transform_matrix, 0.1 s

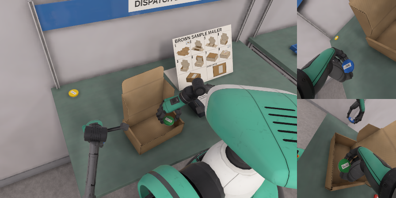R 379 -104 987, -1 1 -100, 42 91 1, 47, tips 15 14 124, 21 76 126, 4 75 125, -12 69 122, -28 71 109. L 438 215 1008, 0 0 -100, -97 24 0, 46, tips 15 -17 124, 21 -78 125, 4 -78 125, -13 -70 122, -28 -73 109. Base. Camera -67 371 1834, 53 -41 -74, -55 -83 7
right matrix: -0.909 0.418 -0.005 0.379 0.418 0.909 0.011 -0.104 0.009 0.007 -1.000 0.987; gripper: 0.047; thumb: 0.015 0.014 0.124; index: 0.021 0.076 0.126; middle: 0.004 0.075 0.125; ring: -0.012 0.069 0.122; little: -0.028 0.071 0.109
left matrix: -0.244 -0.970 -0.004 0.438 -0.970 0.244 0.003 0.215 -0.002 0.004 -1.000 1.008; gripper: 0.046; thumb: 0.015 -0.017 0.124; index: 0.021 -0.078 0.125; middle: 0.004 -0.078 0.125; ring: -0.013 -0.070 0.122; little: -0.028 -0.073 0.109
base: 0.000 0.000 0.000

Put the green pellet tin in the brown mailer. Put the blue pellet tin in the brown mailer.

right matrix: -0.916 0.402 -0.004 0.388 0.402 0.916 0.019 -0.088 0.011 0.016 -1.000 0.966; gripper: 0.032; thumb: 0.016 0.028 0.122; index: 0.021 0.066 0.124; middle: 0.004 0.070 0.124; little: -0.028 0.070 0.109
left matrix: -0.250 -0.968 -0.004 0.424 -0.968 0.250 0.003 0.213 -0.002 0.004 -1.000 1.008; gripper: 0.031; thumb: 0.016 -0.034 0.121; index: 0.020 -0.066 0.124; middle: 0.004 -0.072 0.124; little: -0.028 -0.074 0.109
